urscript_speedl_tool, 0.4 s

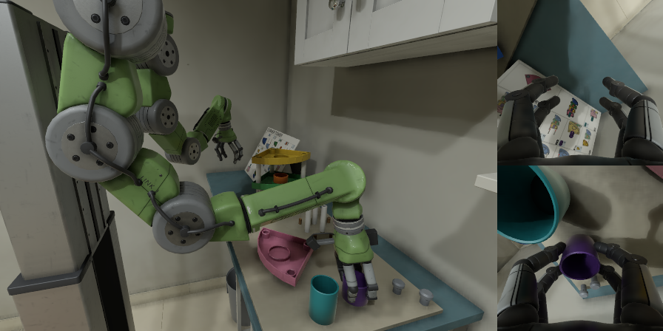R 238 420 446, 21 98 -2, 8 0 100, 40, tips 19 -28 146, 18 28 146, -18 27 146, -18 -27 146. L -91 310 1129, 11 98 17, -84 0 55, 66, tips 18 41 147, 18 -41 147, -18 -41 147, -18 41 147. Base. Camera 478, 0 29 96, 100 0 0

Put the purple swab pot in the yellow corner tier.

speedl(in_tool([0.022, 0.131, -0.107, -0.06, 0.00, -0.19]), a=5) # right
rq_move(204) # right
set_thumb([0.000, 0.000, 0.000]) # right
set_index([0.000, 0.000, 0.000]) # right
set_middle([0.000, 0.000, 0.000]) # right
set_ring([0.000, 0.000, 0.000]) # right
speedl(in_tool([0.000, 0.000, 0.000, 0.00, 0.00, 0.00]), a=5) # left
rq_move(121) # left
set_thumb([0.000, 0.000, 0.000]) # left
set_index([0.000, 0.000, 0.000]) # left
set_middle([0.000, 0.000, 0.000]) # left
set_ring([0.000, 0.000, 0.000]) # left
set_base([0.000, 0.000, 0.000])
